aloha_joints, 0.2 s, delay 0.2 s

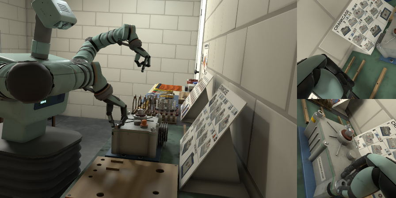R joints 94 58 -69 135 88 -80 82, 397 -30 978, 0 0 -100, 72 70 0, 11, tips 10 28 104, 18 57 105, 3 47 106. L joints 86 130 -49 128 139 -77 40, 364 359 1143, 0 0 -100, -98 19 0, 0, tips 18 -37 67, 14 -40 105, 5 -37 62. Torso joints 201. Camera 741 -872 1241, -26 95 -18, 96 28 6
[1.505, 2.261, -0.856, 2.237, 2.422, -1.351, 0.706, 0.00, 0.018, -0.037, 0.067, 0.014, -0.040, 0.105, 0.005, -0.037, 0.062, 1.634, 1.011, -1.205, 2.355, 1.530, -1.390, 1.439, 0.14, 0.010, 0.028, 0.104, 0.018, 0.057, 0.105, 0.003, 0.047, 0.106, 0.201]

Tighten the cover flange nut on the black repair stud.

[1.507, 2.265, -0.861, 2.236, 2.423, -1.348, 0.699, 0.00, 0.018, -0.037, 0.067, 0.014, -0.040, 0.105, 0.005, -0.037, 0.062, 1.638, 1.002, -1.209, 2.353, 1.529, -1.395, 1.453, 0.00, 0.016, 0.050, 0.097, 0.018, 0.057, 0.105, 0.004, 0.037, 0.101, 0.201]
